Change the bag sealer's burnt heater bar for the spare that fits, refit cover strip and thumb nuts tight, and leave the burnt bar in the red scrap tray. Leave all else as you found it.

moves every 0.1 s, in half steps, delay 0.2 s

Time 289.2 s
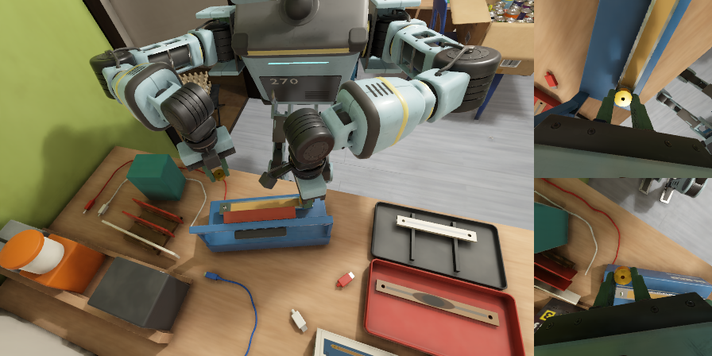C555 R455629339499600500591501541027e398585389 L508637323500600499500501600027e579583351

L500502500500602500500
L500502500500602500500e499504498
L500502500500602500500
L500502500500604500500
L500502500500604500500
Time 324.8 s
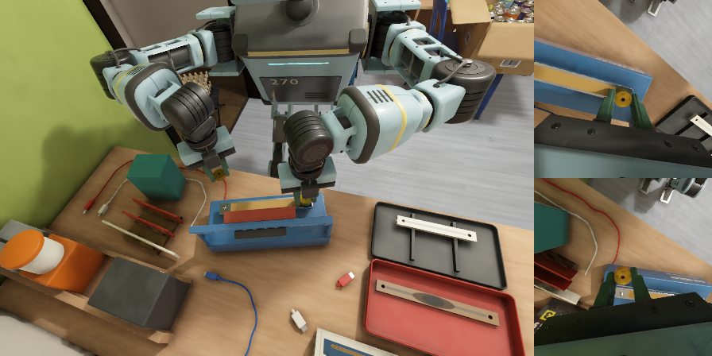C555 R455629339499600499591501541027e398585389 L508637322500600500600500507027e579588350

L499500498500512500500
L497500500500520500500
L497500500500524500500
L498500501498524501500
L498500501498522501500
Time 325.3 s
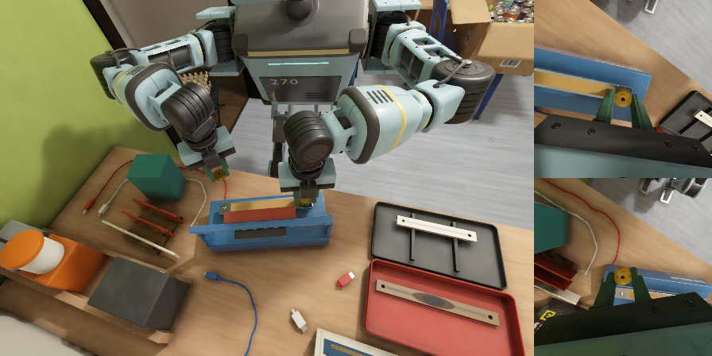C555 R455629339499600500591501541027e398585389 L508637322500600500600500497028e579588350

L500500500500522500500
hold
hold
L498500501500504500500
hold
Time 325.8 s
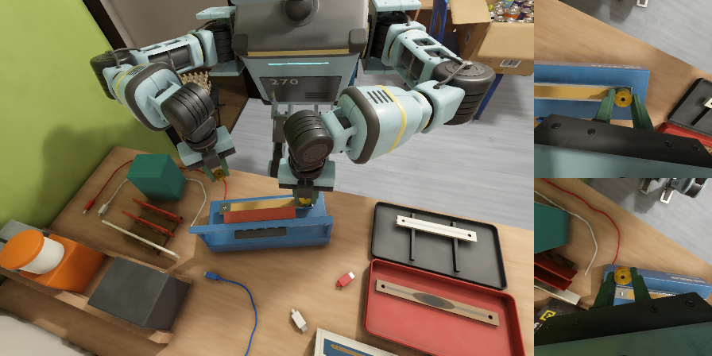C555 R455629339499600500591501541027e398585389 L508637322500600499599500484029e579588350

L498500501500504500519
hold
L500500500
hold
hold
hold
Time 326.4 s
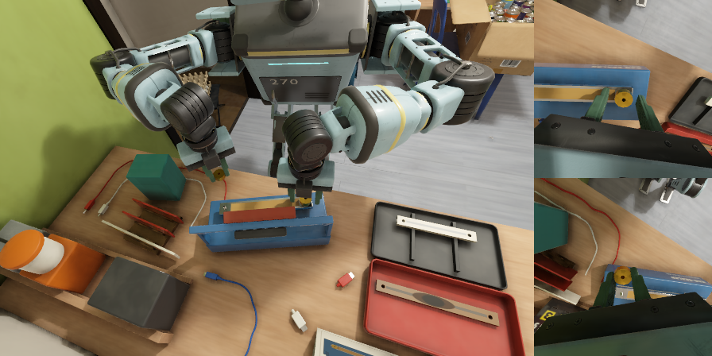C555 R455629339499600500591501541027e398585389 L508637322500600499598500483048e579588350

hold
R500500494 L500486500500500500504
R501500489 L500470500500500500511
R502500485 L501454502
R503500479 L507446505500500500507
R504500478 L521446508
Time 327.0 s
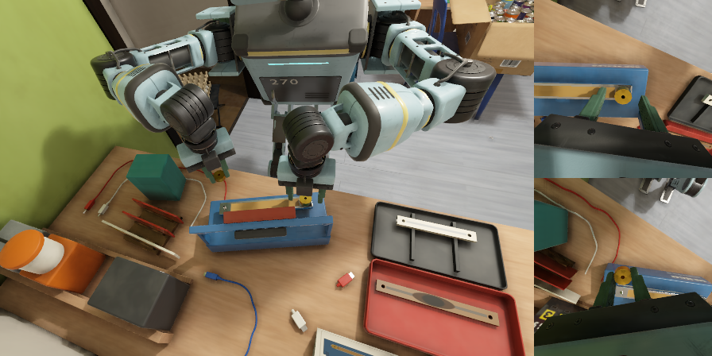C555 R455629337499600500591501540027e399585388 L508632322500600499598500483059e579586350

R503500479 L536450511500502500506e532470509
R503500479 L543456515500504500500
R504502478 L547460517500504500505
R503504476 L549466516
R504502475 L550464514502502499505
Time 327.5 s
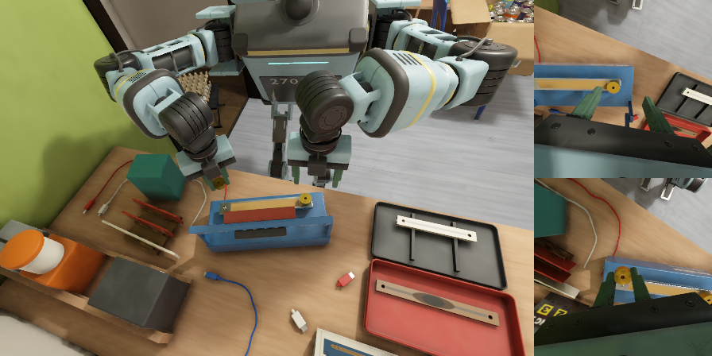C555 R456630331499600500591501541027e403585385 L516619325499600499598500481077e588579353

R504502478 L553468515502504499500e547480517
R503504479 L554470516500504500505e550470523
R503504479 L554474513500502500500e551476524
R503504479 L555478511500502500500e548488521
R501508483 L552484508
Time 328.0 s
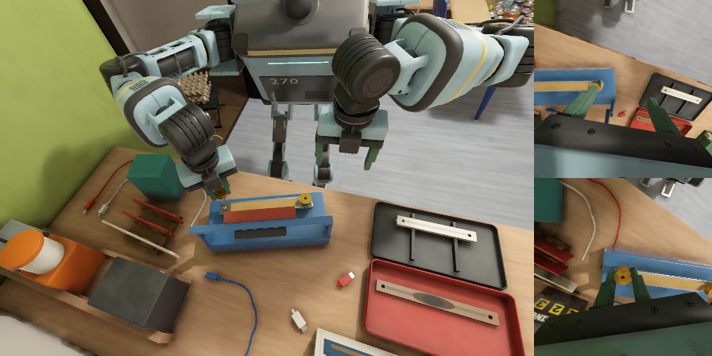C555 R457631325499600500591501541027e407586382 L530610330499600499598500478087e601573358

R502512487 L546488507502502499503
R501510492 L534490505
R500506494 L522494504
R500504497
L503498500
